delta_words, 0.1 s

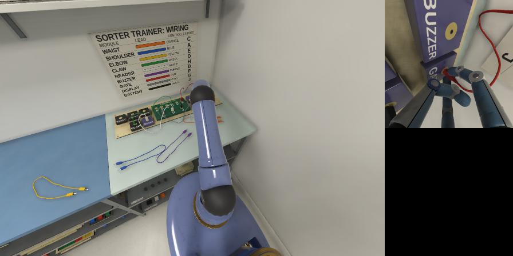R 61 610 871, 2 64 77, 6 -77 64, 16, tips 0 28 101, 11 0 144, -10 1 144. Base. Camera 654, 0 77 64, 100 0 0

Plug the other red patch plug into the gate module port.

R up 1 away 1 tipaway 0 close 15t500500500i484496492m514497493 B500500500
